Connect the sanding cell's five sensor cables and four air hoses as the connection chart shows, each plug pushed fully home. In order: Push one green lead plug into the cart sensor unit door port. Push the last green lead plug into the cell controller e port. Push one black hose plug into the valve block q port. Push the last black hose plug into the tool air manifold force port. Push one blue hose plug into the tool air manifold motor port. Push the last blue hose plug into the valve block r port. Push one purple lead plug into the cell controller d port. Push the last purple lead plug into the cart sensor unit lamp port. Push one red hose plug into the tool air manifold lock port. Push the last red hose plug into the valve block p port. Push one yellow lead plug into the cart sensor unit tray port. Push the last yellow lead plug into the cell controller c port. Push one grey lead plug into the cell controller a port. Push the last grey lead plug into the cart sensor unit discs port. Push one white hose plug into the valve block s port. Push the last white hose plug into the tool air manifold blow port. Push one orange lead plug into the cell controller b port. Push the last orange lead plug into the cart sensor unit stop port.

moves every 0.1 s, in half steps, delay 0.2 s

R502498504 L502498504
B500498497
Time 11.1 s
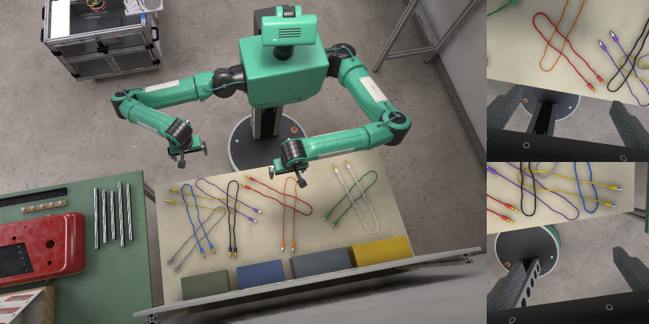C570 R440797365500600500402500482110e375781418 L533797344500600500402500481110e621754372

B500494488
B500489477
B500483465
B500477455
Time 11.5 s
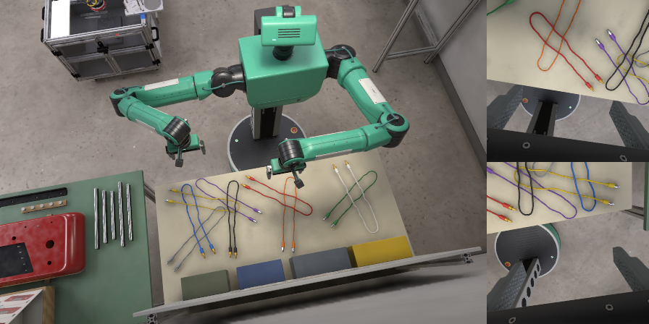C570 R434796368499600500401499485110e370781423 L527797344500600500401500484110e614754368

B500472446
B499469438
B499466432
B499463427
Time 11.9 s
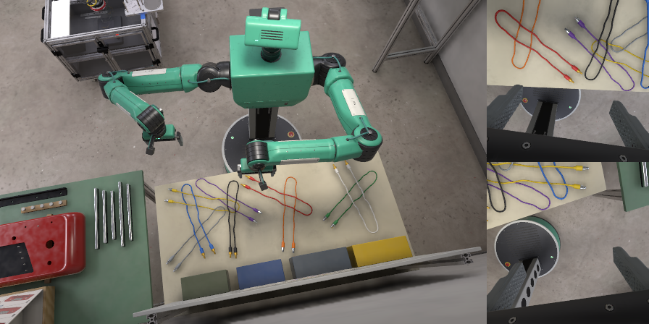C570 R407797383500600501400500501110e353781448 L494797345500600500400500501110e585754354

B498463425
B498462422
B498462424
B499463427
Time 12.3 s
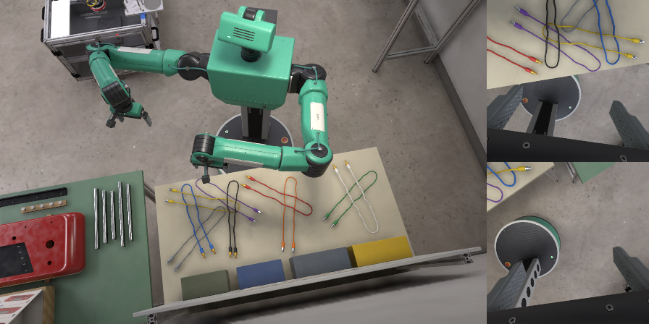C570 R373797412500600501403500524110e337781488 L450797355500600500403500524110e541754343

B499466432
B499469438
B499473446
B500478455
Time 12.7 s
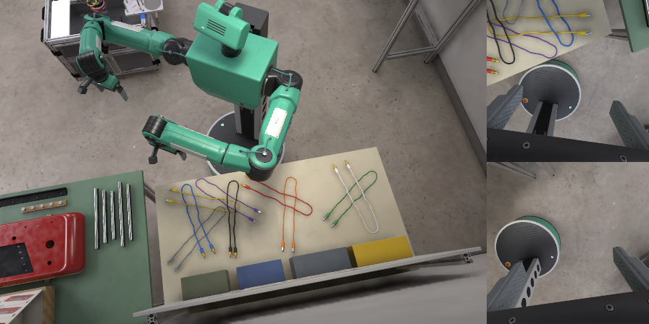C570 R349797445500600500410500544110e329781526 L412797373501600500410501543110e499754342

B500483465
B500488476
B500494488
hold
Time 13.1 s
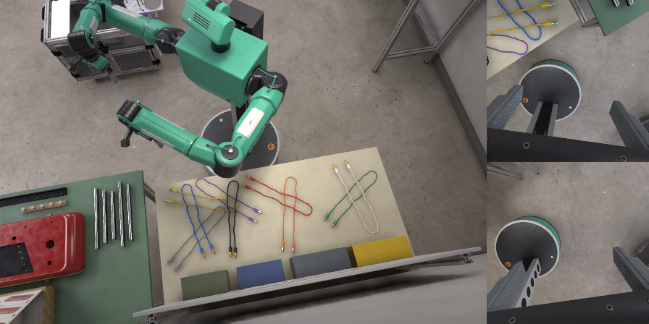C570 R340797464500600500416500554110e329782546 L394797386501600500415501553110e478754345

hold
hold
hold
hold
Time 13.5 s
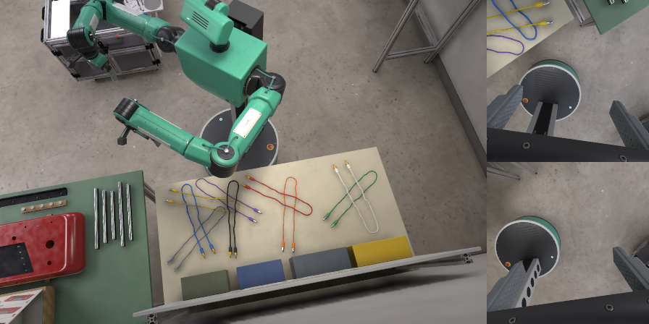C570 R340797465500600501416500554110e329782548 L394797386500600500416500554110e476754345

hold
hold
hold
hold
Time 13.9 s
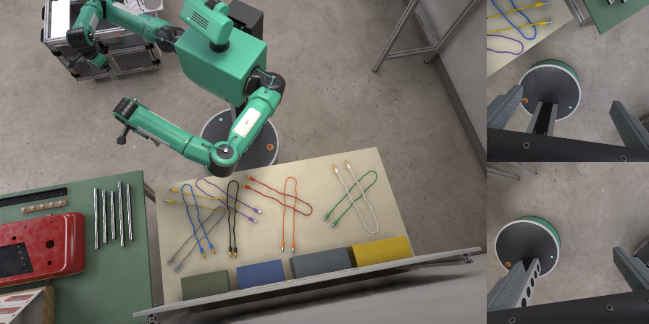C570 R340797465500600501416500555110e329781548 L393797386500600500416500554110e476754345

L503498505503498501500
L504500511508492502500e504500498
L505500518514488504500e511496496
L505498522521484505500e517496493
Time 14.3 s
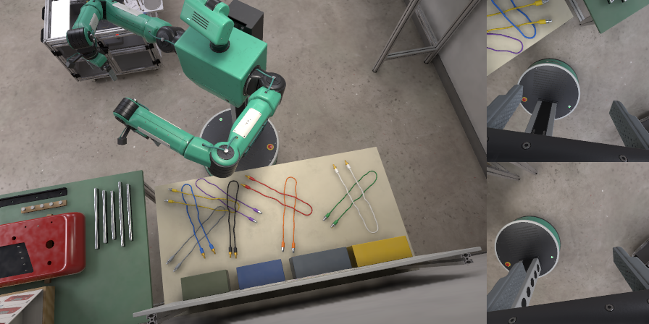C570 R340797465500600501416500554110e329781548 L393797387500600503414498551110e477754345

L507496528528478505500e520496491
L506492536532472505500e526494490
L504486541537466505500e531492490
L503478542545458503500e534494488
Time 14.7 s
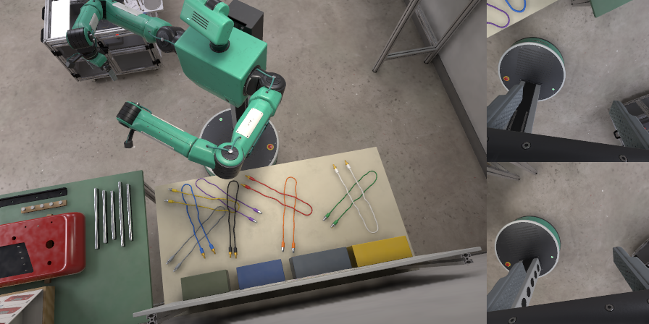C570 R340797465500600501416500554110e329781548 L394797393494597522407487535110e482752343

L501468543551452502500e542494486
L497458540556446499500e547494486
L493448533563440495500e550494486
L488436525570436491500e555492488
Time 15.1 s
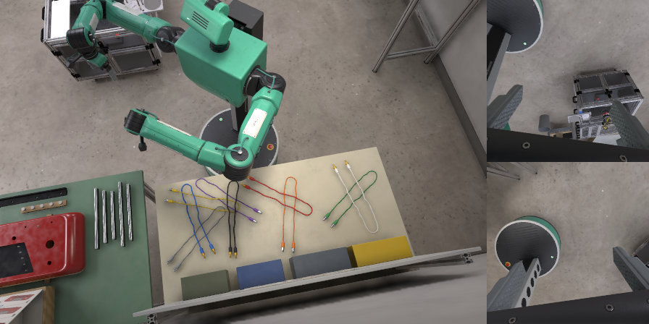C570 R340797465500600501416500554110e329781548 L393791402480584551402481493110e491750340

L482424510575430486500e558494489
L477418487582426482500e560496490
L473416463587422479500e565496489
L472418433591420475500e566498491
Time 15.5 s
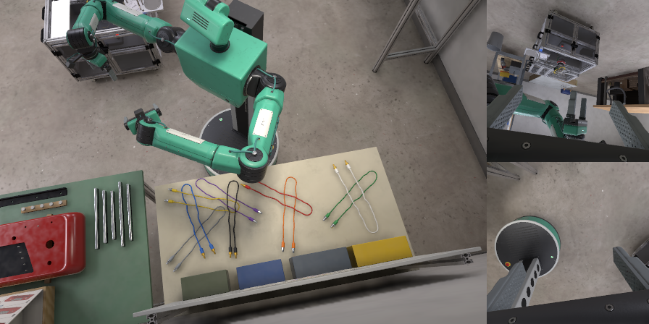C570 R340797465500600501416500554110e329782548 L389775404453551572420511441110e504748338

L476426403596416472500e570500494
L484444372599416473500e573504496
L498464343604414473500
L516490318606412473500
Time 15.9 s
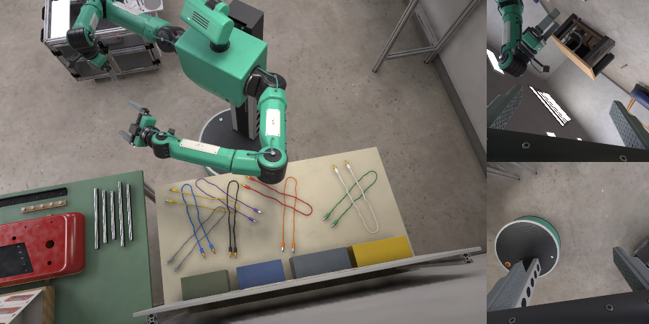C570 R340797465500600501416500554110e329781548 L383760383417516554473572437110e520747337

L540518304607412475500
L568544300607410480500
L596568305605408483500
L622592319604406486500
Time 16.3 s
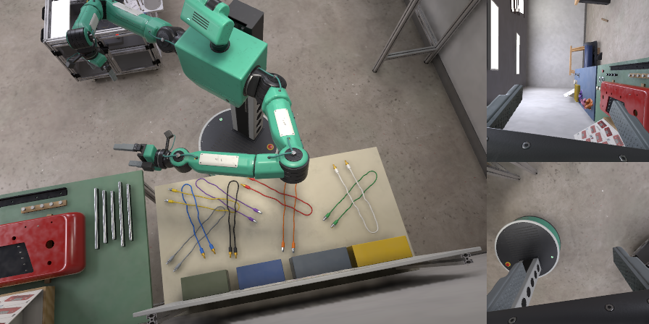C570 R340797465500600500416500554110e329781548 L390763341401512499512599510110e538748338

L640606348599410489500e572518515
L653618379591412491500e567514518
L658620413584414490500e561514519
L658618447579418491500e556516519
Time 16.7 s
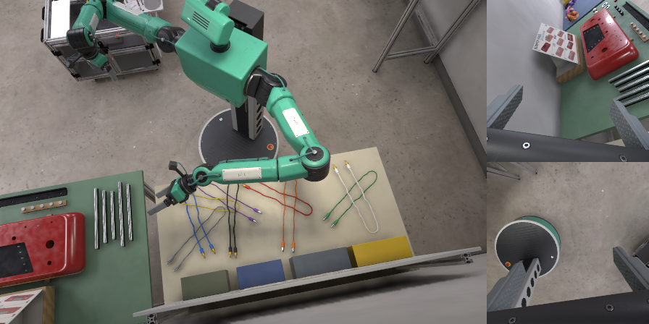C570 R340797465500600501416500554110e329780548 L420787306422541453486562578110e555752341

L655614474572424490500e552518519
L644602496565430489500e545516519
L631588514556436490500e536518516
L616576528548444487500e531514515
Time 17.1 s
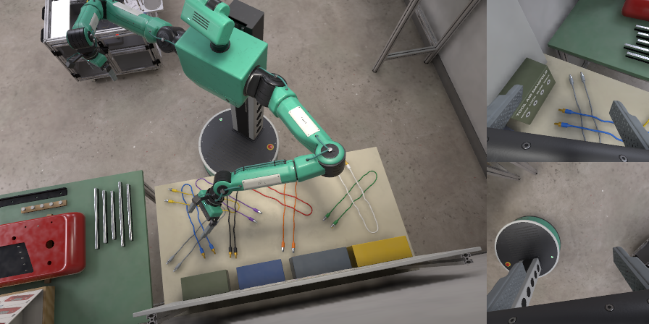C570 R340797465500600501416500554110e329781548 L453812299456574449440518578110e568757346

L596562534542452488500e525514512
L579548536535460490500e519510510
L564536533529468491500
L546524525521478493500
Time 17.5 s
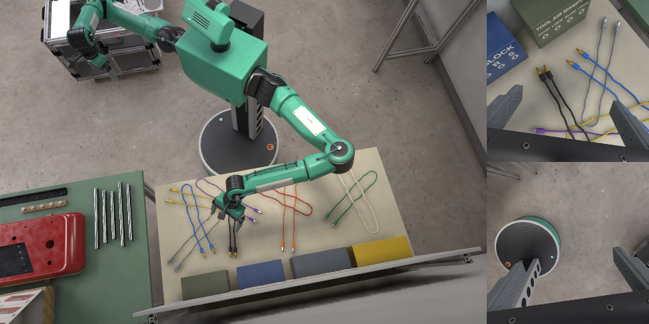C570 R340797465500600501416500554110e329781548 L476826306480591465415502553110e576760349

L528514519513486495500
L515506510507492496500
hold
hold
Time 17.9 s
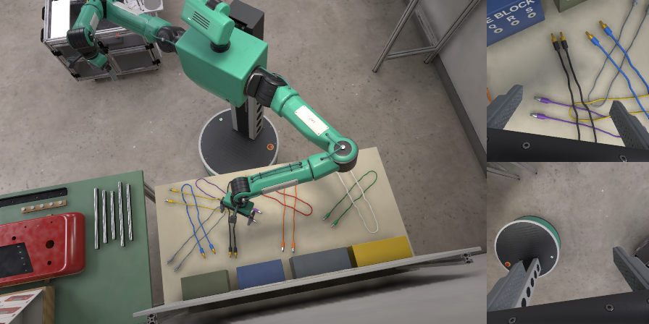C570 R340797465500600501416500554110e329781548 L483830310487596474409500542110e578762350

hold
hold
hold
L502496504
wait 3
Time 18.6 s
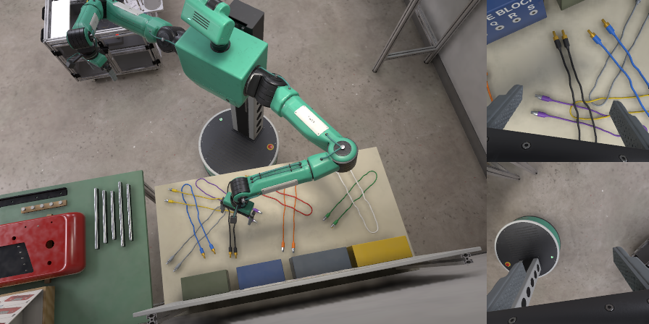C570 R340797465500600501416500554110e329781548 L483830310488596474409500542110e578762350

L522504502
L548510503498502501497e540540523
L578516505496506502500e568568545
L606522506496508502491e586576569
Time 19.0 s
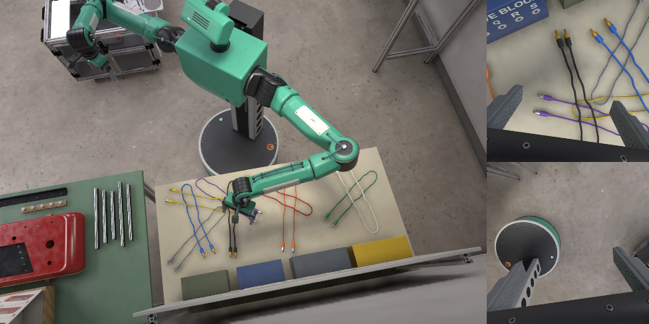C570 R340797465500600501416500554110e329781548 L487831310487595473409500542107e583766353

L619526505496508502500
L618524506496510500490
L614524508497510499500
L613526506498508501490
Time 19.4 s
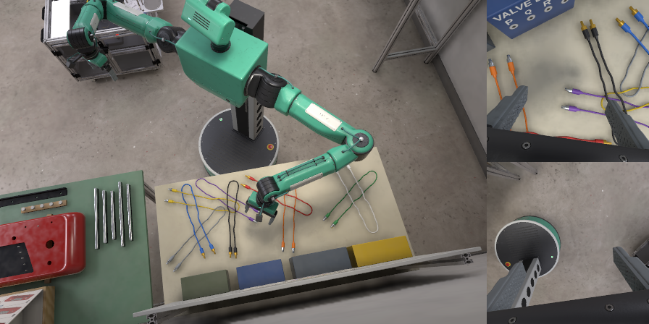C570 R340796465500600501416500554110e329781548 L512837311484595472413500549088e602783371

L613526506496508502500
L616526507496510500491e535560597
L616526507496510500500e526556593
L616526507496510502490e519548588
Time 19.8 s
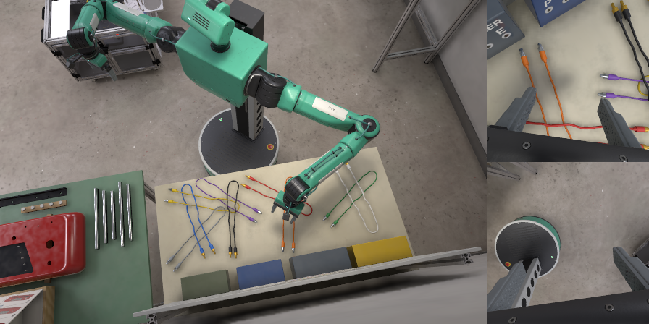C570 R340796465500600501416500554110e329781548 L537843312481594471417500555069e613797394

L616526507498508501500e514536579
L616526507498508501491e509528570
L613526506496510502500e505522559
L610530505496510502491e503520551
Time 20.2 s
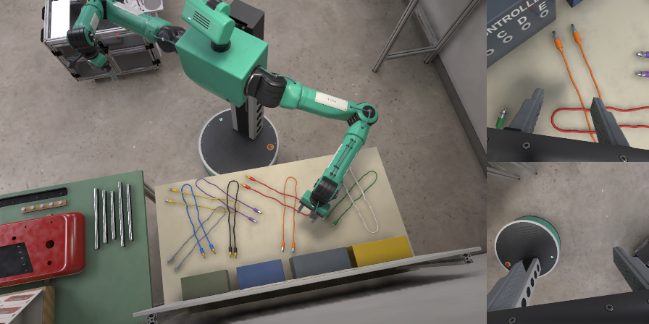C570 R340797465500600501416500554110e329781548 L562849313477593471421499561050e617805412

L603540505496508500500e499520539
L591548503497508499493e498518529
L576556501498508501500e497516515
L564562501498506501500e496518509
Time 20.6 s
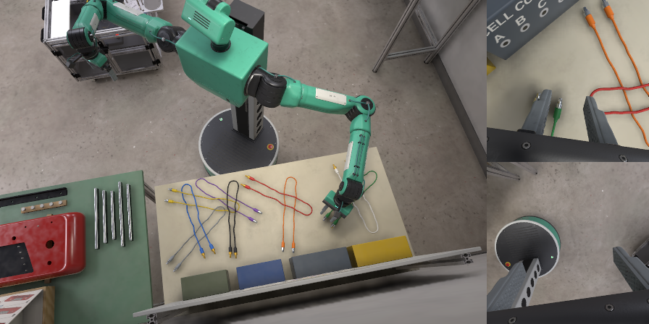C570 R340796465500600501416500554110e329781548 L585858314473592470425500567034e617810421

L557564500497506499500
L550560500497504499500
L537546500
L523530501500500500497
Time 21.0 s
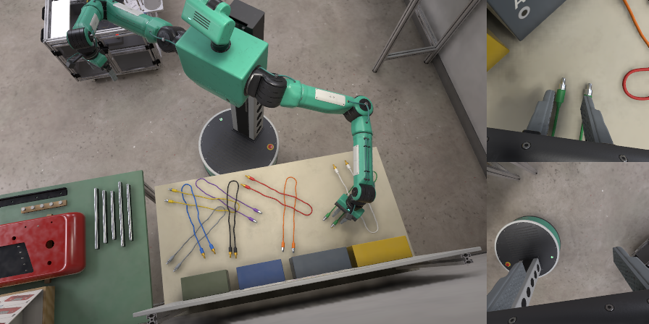C570 R340797465500600501416500554110e329782547 L598872313471591471429500570034e616813422

L512514500500500500497
hold
hold
hold
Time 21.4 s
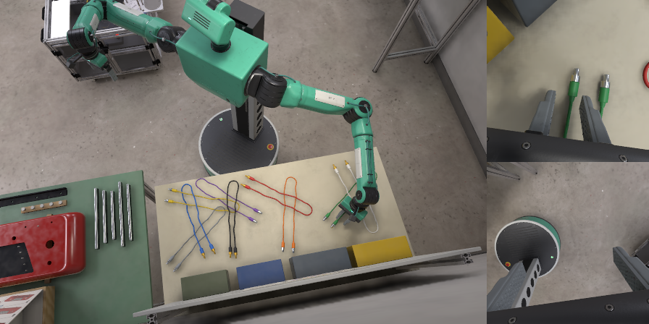C570 R340797465500600501416500554110e329782547 L601876313471591471429500570031e616814421

hold
L490518503493502504492
L479538503489504509500e488536516
L480542497492504507500
L484536493
L491522496
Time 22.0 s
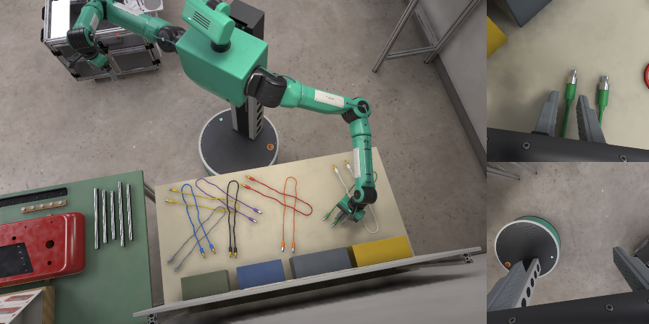C570 R340797465500600501416500554110e329781547 L598882313467588467430500572023e614819422

L496508497500500500477
hold
hold
hold
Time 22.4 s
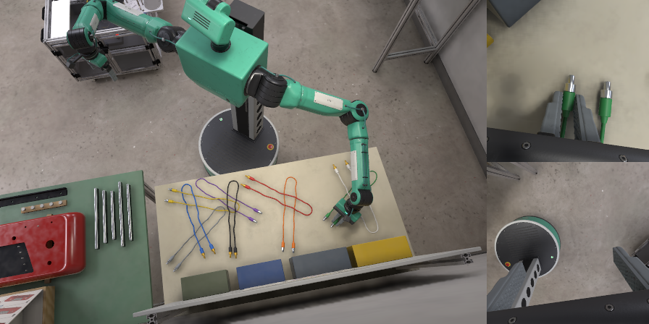C570 R340797465500600501416500554110e329781548 L596886312466588467431500572014e613819421

L501498502
L501486502
L501470502500496500500
L507444501500486500500
L516424500500474500500e507484521
